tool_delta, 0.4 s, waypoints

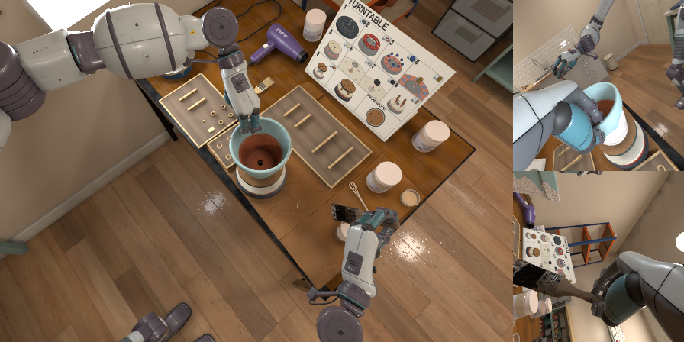R 290 656 102, 78 40 47, -17 -59 79, 7, tips 21 47 152, 34 73 154, 8 75 154. L -39 700 390, 6 99 -12, -51 13 85, 0, tips 21 -48 152, 33 -66 154, 9 -67 154. Base. Camera 1695, -1 94 34, 100 1 0

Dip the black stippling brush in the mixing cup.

R530476511507515528493t503523491i498488496m500488495 L510501500501497486500t503474490i497512495m498513494 B500500500
